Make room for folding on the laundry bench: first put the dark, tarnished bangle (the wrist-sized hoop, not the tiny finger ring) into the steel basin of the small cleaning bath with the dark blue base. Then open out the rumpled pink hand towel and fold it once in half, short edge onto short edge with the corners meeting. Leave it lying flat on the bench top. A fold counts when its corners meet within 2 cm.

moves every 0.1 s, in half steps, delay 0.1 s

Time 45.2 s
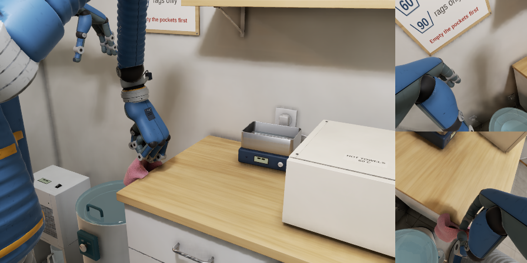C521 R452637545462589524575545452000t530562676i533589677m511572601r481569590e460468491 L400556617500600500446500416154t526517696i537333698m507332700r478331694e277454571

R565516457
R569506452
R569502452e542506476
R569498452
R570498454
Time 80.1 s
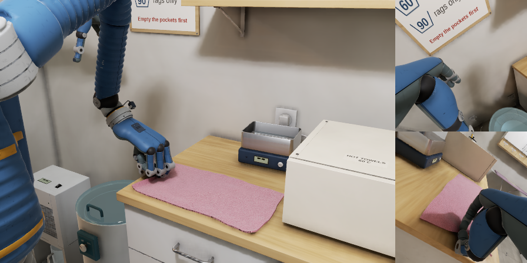C521 R463648531509599494584490447000t529565674i534588676m511569609r482565596e446489508 L401556617500600500446500416154t526517696i537333698m507332700r478331694e278454571

Rm500500495r500501496
Rt502507498i501494498m500501496r500501497
Rm500501497r500502498
Ri501493497m500502498r500502498
Rt501508497m500502498
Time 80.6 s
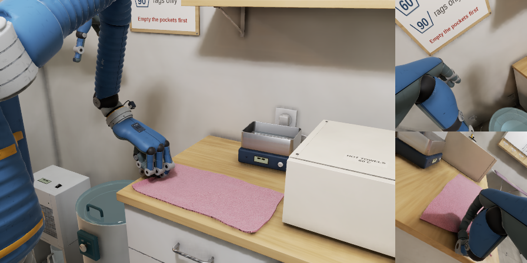C521 R463648531509599494584490447000t529565675i534587677m511571603r481568591e446489508 L401556617500600500446500416154t526517696i537333698m507332700r478331694e278454571

R499496497r500501499
R493486502
R485474508
R476466515501500503500i502492497
R467462523503500505500
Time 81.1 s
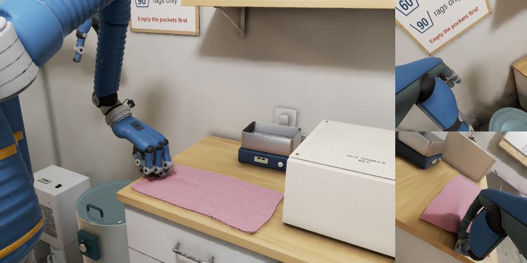C521 R461646532508599494584490447000t529566675i534588677m511572601r481569590e445487507 L401556617500600500446500416154t526517696i537333698m507332700r478331694e278454571

R456470530507500511500t502508496
R451478534509500516500i501492496
R443488538513500519500t501509496
R442492540514500522500
R445494536514500522500i501492496
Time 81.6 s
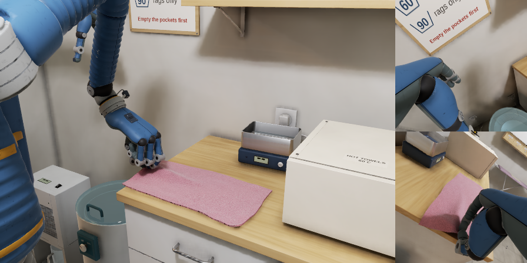C521 R451642540500600500584500446000t530566676i534587678m511572601r481569590e447484505 L401556617500600500446500416154t526517696i537333698m507332700r478331694e278454571

R456494530511500516500
R471494518509500511500
R484496509
hold
R498498499501500503500
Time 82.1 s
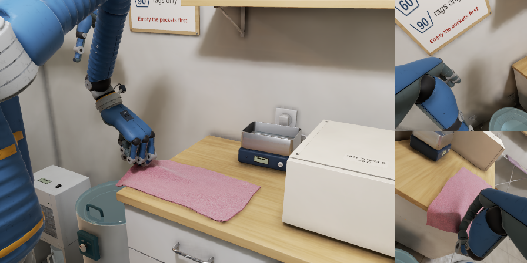C521 R445642544493600505584509446000t529566676i534587678m511572601r481569590e449483504 L401556617500600500446500416154t526517696i537333698m507332700r478331694e278454571

hold
hold
hold
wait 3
R510482491504500506500
R520464484507500511500e541468467
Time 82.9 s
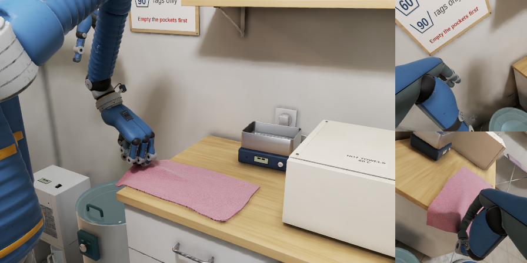C521 R445642544492600505584510446000t529566676i534587678m511572601r481569590e450483504 L401556617500600500446500416154t526517696i537333698m507332700r478331694e278454571

R536438474511500518500
R549420466513500523500
R558408460516500527500
R565404457516500527500
R571402452516500527500i501492496
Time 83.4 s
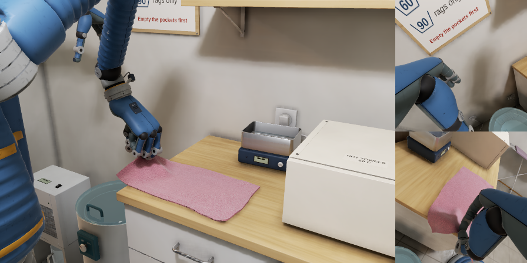C521 R452630540480597513582524448000t529565676i534587677m511572601r481569590e466468486 L401556617500600500446500416154t526517696i537333698m507332700r478331694e278454571

R577402448514500526500
R585406442514500526500
R591412438514500526500e617480322
R599428432514500526500t502510495
R607444428515500524500
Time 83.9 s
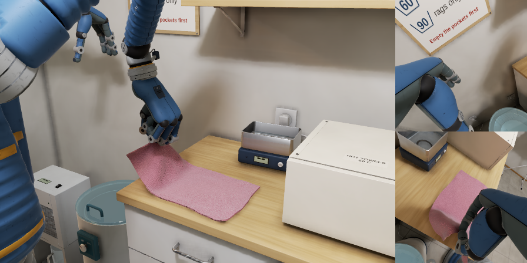C521 R466612531464590524576543452000t529565676i534586677m511572601r481569590e489459452 L401556617500600500446500416154t526517696i537333698m507332700r478331694e277455571

R612466424515500524500
R617486423513500523500
R617504423513500523500
R615516423512502521500
R609530427
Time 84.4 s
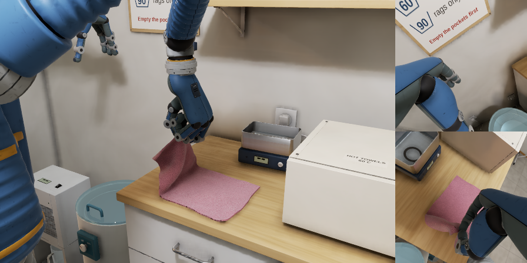C521 R487606517449580532568560458000t529565676i534586677m511572601r481569590e508471416 L401556617500600500446500416154t526517696i537333698m507332700r478331694e277455571

R601540431e535562421
R593550436e524548453
R588556439499500496500
R584562444498500493500
R579564447496500492500
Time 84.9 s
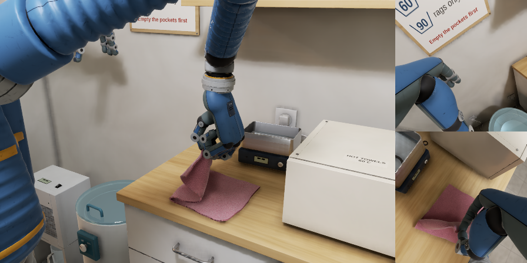C521 R506615505445576534564565460000t529565676i534586677m511572601r481569590e513482401 L401556617500600500446500416154t526517696i537333698m507332700r478331694e277455571

R572564450494502487500
R563562456491502484500
R557558462488502479500
R549556466486502478500
R544554470487502477500
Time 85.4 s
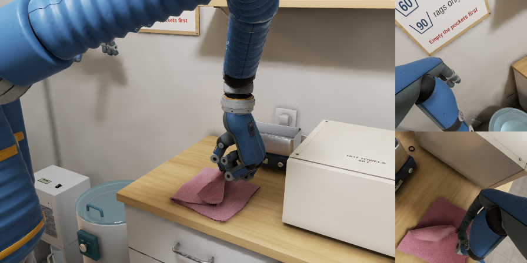C521 R520628496450581531568559457000t529565676i534586677m511572601r481569590e515485403 L401556617500600500446500416154t526517696i537333698m507332700r478331694e277455571

R541552474487500477500
R536548476487500477500
R530544481487500477500i502492496
R522536484487502477500
R516528489488500479500
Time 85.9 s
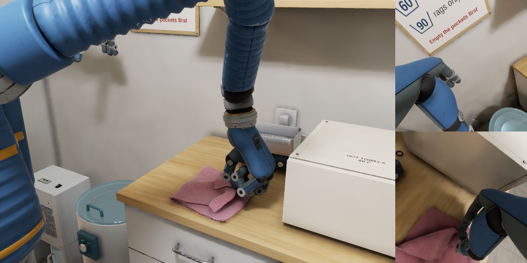C521 R528639491461589524575545452000t529566676i534586677m511572601r481569590e515484414 L401556617500600500446500416154t526517696i537333698m507332700r478331694e277454571

hold
hold
R499500497
hold
hold
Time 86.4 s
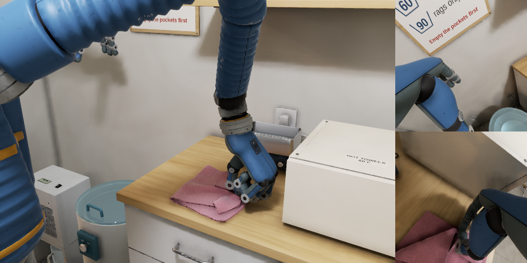C521 R530642489468593520578538451000t530566676i534587678m511572601r481569590e514484420 L401556617500600500446500416154t526517696i537333698m507332700r478331694e277454571

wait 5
R496494499
hold
hold
Rt501507496i500494497m500499502r500500501
Rt500497498i499503499m500498508r500497507
Rt500485501i498513501m500501511r500500510
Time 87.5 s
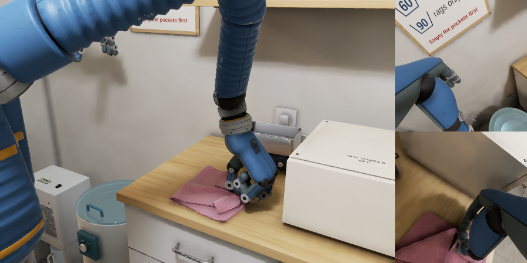C521 R530642489468593520578537451000t529565676i533587677m511571604r482568592e514483420 L401556617500600500446500416154t526517696i537333698m507332700r478331694e277455571

R498496499t500481502i498516501m500499514r500497513
Rt500485501i498513501m500499509r500498510
Ri499505500m500498506
Rt500499499m500500503
hold
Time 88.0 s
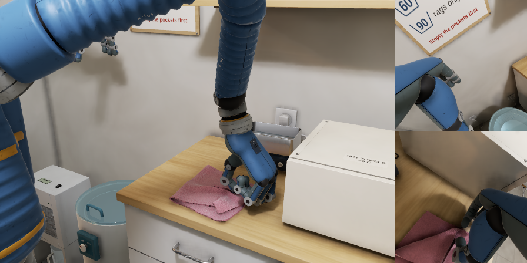C521 R530642489468593520578537451015t529546676i531603678m511570619r482565606e514483420 L401556617500600500446500416154t526517696i537333698m507332700r478331694e277455571

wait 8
R496486499
R496470499
R494446500
R489426502
R481422506497496495500
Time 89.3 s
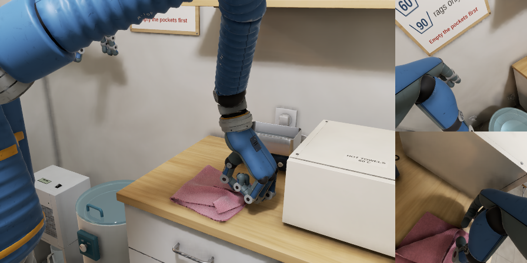C521 R530638489468593520578537451014t529547676i531603678m511570620r482565606e513480417 L401556617500600500446500416154t526517696i537333698m507332700r478331694e277455571

R471434511496486488500
R459452516494476481500
R449470521493468477500
R442480523492464474500
R439484526493462472500
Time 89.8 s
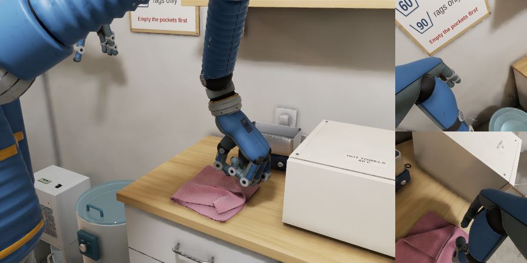C521 R525628492476596514587528459014t529547676i531603678m511570620r482565606e507471423 L401556617500600500446500416154t526517696i537333698m507332700r478331694e277455571

R435488524493462472500
R432488526493462472500
R430490525492462474500
R433490524492462474500
R435492523494462475500
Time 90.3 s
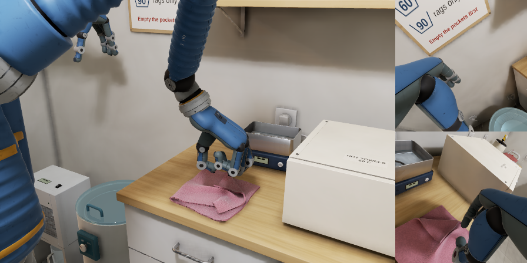C521 R514626496492600505598508482014t529547676i531603678m511570620r482565606e499466441 L401556617500600500446500416154t526517696i537333698m507332700r478331694e278454571

R438492521493466477500
R446494518494470479500
R458494513497478484500
R472496509497484491500
hold
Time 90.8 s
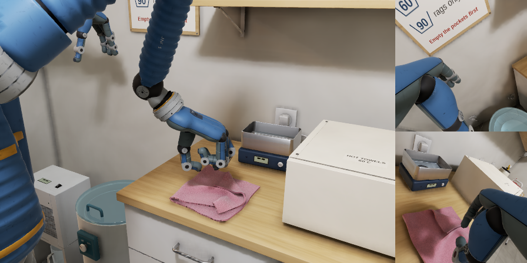C521 R505625500507600501600493502014t529547676i531603678m511570620r482565606e493465455 L401556617500600500446500416154t526517696i537333698m507332700r478331694e278454571

R493496502
hold
hold
hold
R504502501500506500500
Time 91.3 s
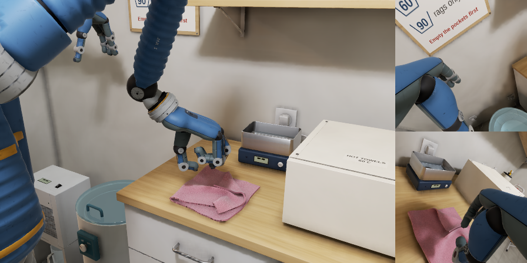C521 R504625501508600500600492505014t529547676i531603678m511570620r482565606e492465456 L401556617500600500446500416154t526517696i537333698m507332700r478331694e278454571

R509506505501512498500
R517514512501524498500
R521520518501532498500
R526526522501540498500
R530528525499544497500
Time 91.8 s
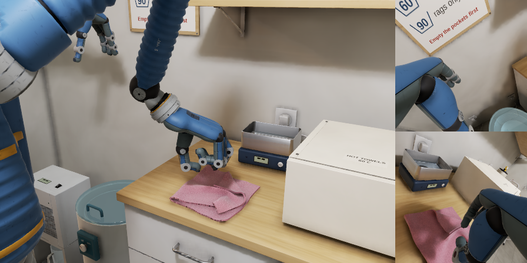C521 R506628503508600499599492493014t529547676i531603678m511570620r482565606e492469461 L401556617500600500446500416154t526517696i537333698m507332700r478331694e278454571

R532530524499546497500
R532530525501546498500
R526534522501542498500
R521538518501534498500
R515546511501522498500
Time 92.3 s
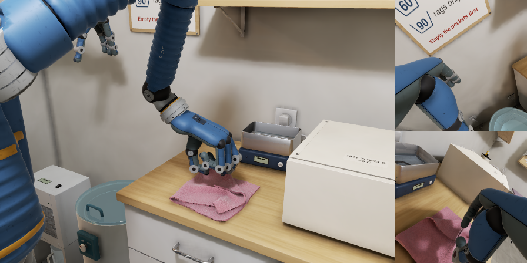C521 R513634507509600496593490464014t529547676i531603678m511570620r482565606e491478469 L401556617500600500446500416154t526517696i537333698m507332700r478331694e277454571

R510552508
R506552502
R502546501
R501530498
hold
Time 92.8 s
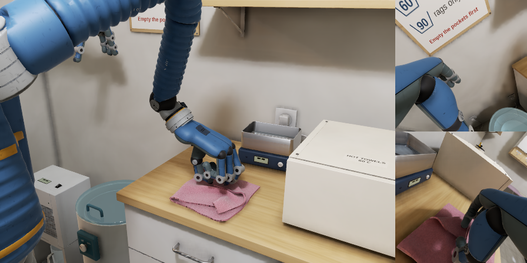C521 R515644509509599495590490457014t529547676i531603678m511570620r482565606e492487475 L401556617500600500446500416154t526517696i537333698m507332700r478331694e277454571

hold
hold
hold
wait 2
R499498497
hold
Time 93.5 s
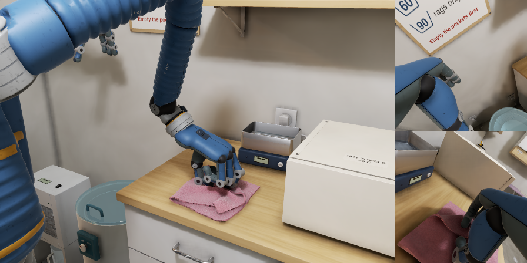C521 R515645508509599496590490457014t529547676i531603678m511570620r482565606e492487475 L401556617500600500446500416154t526517696i537333698m507332700r478331694e277454571

hold
Rt500506500i500495500
hold
Ri500495500
Ri500495500
Rt500501500i500495500
Rt500502500i500495500
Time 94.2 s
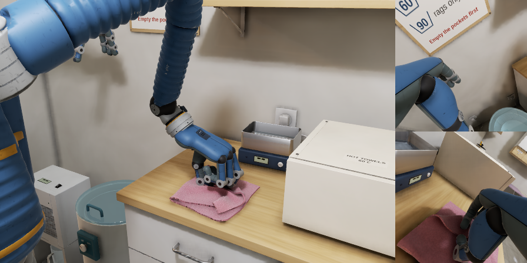C521 R515645508509599496590490457005t529553676i532597679m511570620r482565606e492487475 L401556617500600500446500416154t526517696i537333698m507332700r478331694e277454571

Rt500503500i501495500
Rt500504500i501495500
Rt500504500i501494500
Rt500504500i500494500
Rt500504500i500494500
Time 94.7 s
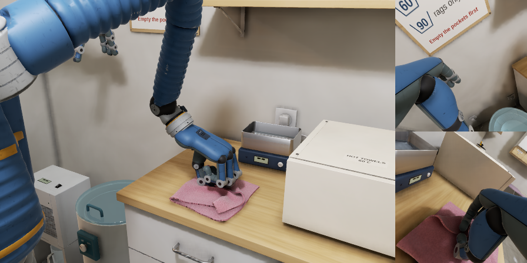C521 R515645508509599496590490457000t529557676i533589679m511570620r482565606e492487475 L401556617500600500446500416154t526517696i537333698m507332700r478331694e277454571

Rt500504499i501494499
Rt500505499i501494498
hold
Rt500505500
Rt501503498i501496498m500500499r500500499
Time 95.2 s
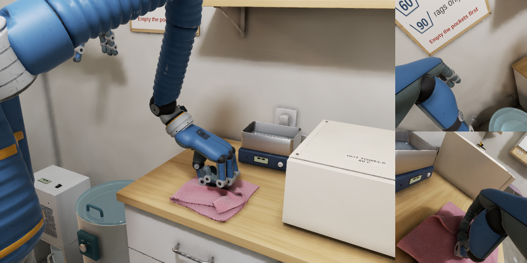C521 R515645509509599496590490457000t529561677i534584679m511570620r482565606e492487475 L401556617500600500446500416154t526517696i537333698m507332700r478331694e277454571

Rt501507496i501492496m500499495r500500495
Rt502511494i502489494
Rm500499495r500500495
Rt501510496m500500495r500500495
Rm500500495
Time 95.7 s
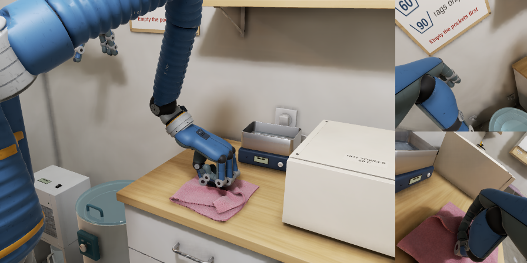C521 R515645508509599496590490457000t530562676i534583678m511569614r482565600e492487475 L401556617500600500446500416154t526517696i537333698m507332700r478331694e277454571

Rm500500495r500501496
Rm500500495r500501496
Rm500500495r500501496
Rm500500495r500501496
Rm500501496r500501497
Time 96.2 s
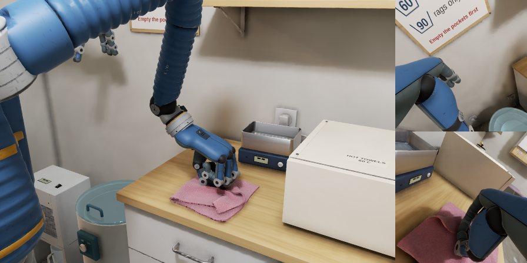C521 R515645508509599496590490457000t530562676i534583678m511569605r482566593e492487475 L401556617500600500446500416154t526517696i537333698m507332700r478331694e277454571

Rm500502497r500502498
Rm500502498r500502498
R501492498501498503500
R503480497503492505500
R511462498505484510500
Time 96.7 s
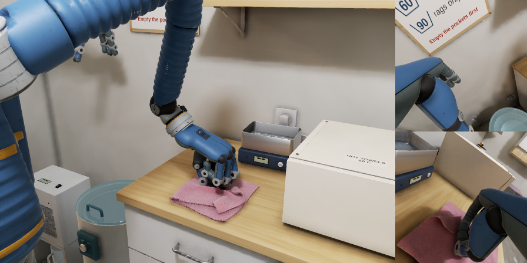C521 R515645509508600496590491458000t530562676i534583678m511572601r481569590e492486474 L401556617500600500446500416154t526517696i537333698m507332700r478331694e277454571

R522442499506476515500
R529436501506470519500
R531442502506464521500
R535454503504460520500e540466400
R539466505504456520500e541480402
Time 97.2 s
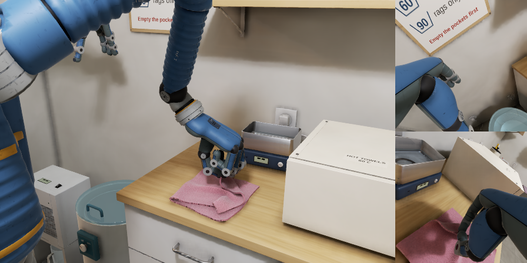C521 R519635509497600500597503477000t530562676i534582678m511572601r481569590e498476457 L401556617500600500446500416154t526517696i537333698m507332700r478331694e277454571

R542472506502454520500e538490407
R544476506502454520500
R544482506502454518500
R544484508502454518500
R544492508501454517500
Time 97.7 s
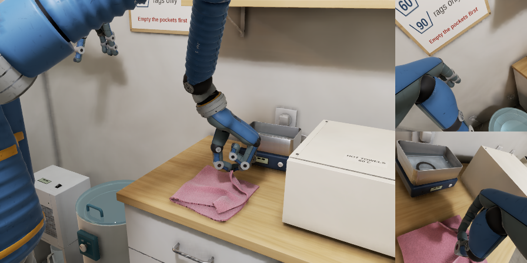C521 R527632510483599497598517507000t530562676i534582678m511572601r481569590e505474439 L401556617500600500446500416154t526517696i537333698m507332700r478331694e277455571

R544498513501452515500
R544506513500452513500
R544512513499452510500
R542516512499452508500
R539520511497454508500
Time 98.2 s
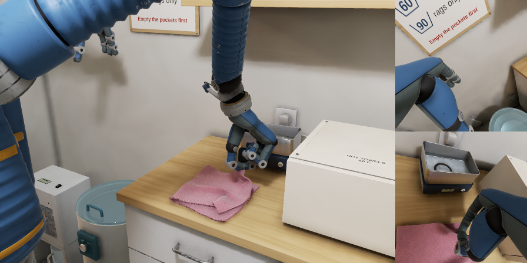C521 R535634512475596489589527537000t530562676i534582678m511572601r481569590e509478432 L401556617500600500446500416154t526517696i537333698m507332700r478331694e277455571

R534526512500458506500
R528534511501462503500
R522538510502468501500
R516536508503474499500
R509526503503482499500
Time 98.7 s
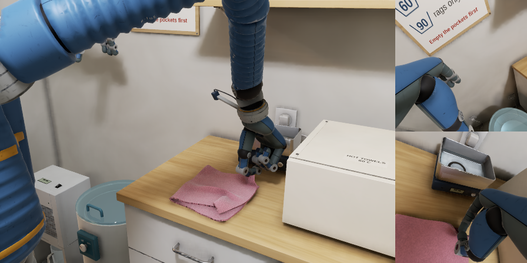C521 R541640514476595481576531558000t530563676i534582678m511572601r481569590e514487430 L401556617500600500446500416154t526517696i537333698m507332700r478331694e277455571

R504514501
hold
R498500499501498498500
hold
R496498499
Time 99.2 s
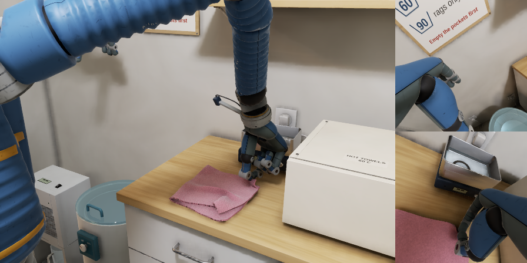C521 R542642514477595481573530562000t530563676i534582678m511572601r481569590e514490430 L401556617500600500446500416154t526517696i537333698m507332700r478331694e277455571

R496496499501500498500
hold
hold
hold
hold
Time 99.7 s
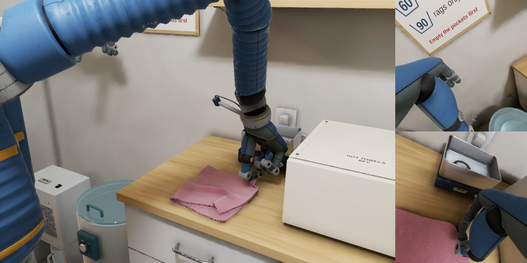C521 R542642514478596481573529562000t530563676i534582678m511572601r481569590e514489430 L401556617500600500446500416154t526517696i537333698m507332700r478331694e277455571

hold
hold
R494496500
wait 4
Rt501508496i502493495m500500502r500499502
Rt500499498i500503498m500501506r500497507
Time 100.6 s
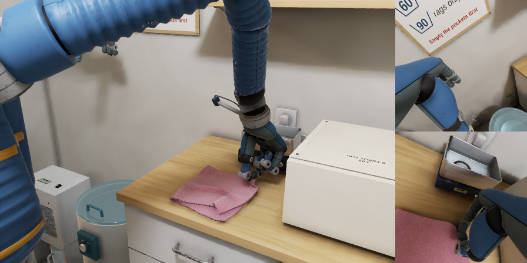C521 R542642515478596481573529562000t530563676i534582678m511572601r481569590e514489430 L401556617500600500446500416154t526517696i537333698m507332700r478331694e277455571

Rt500490500i498515500m499499513r500498508
Rt499486501i497518501m499501512r500497511
Ri498514502m500500505r500498510
Rt500495501m500500504r500499507
Rm500500503
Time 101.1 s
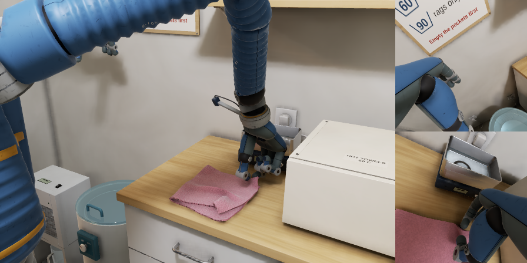C521 R542642515478596481573529562011t529549676i532601679m511571615r482564605e514489430 L401556617500600500446500416154t526517696i537333698m507332700r478331694e277455571

Rm500500503r500500501
Rm500499502
Rm500499502
Rm500499502
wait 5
R496486499
R496468499
R493444496
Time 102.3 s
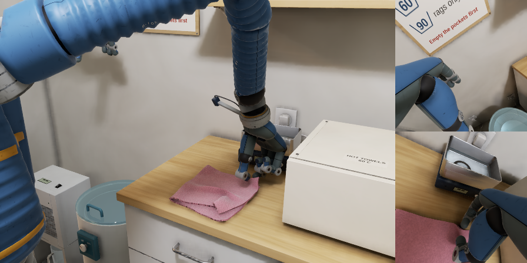C521 R542642515478596481573529562011t529549676i532602679m511570620r482564606e514489430 L401556617500600500446500416154t526517696i537333698m507332700r478331694e277455571

R489422490
R485420482498506499500
R482436477499518497500
R478458471497530495500
R477476469496540492500
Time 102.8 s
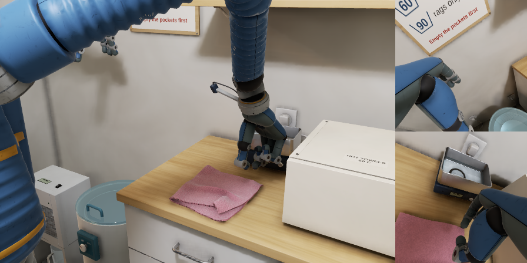C521 R540630512478596483576528559011t529549676i532602679m511570620r482564606e512480424 L401556617500600500446500416154t526517696i537333698m507332700r478331694e277455571

R475486466496546492500
R472490463497548491500
R470492458497548491500
R467492455497548491500
R467494453497548491500
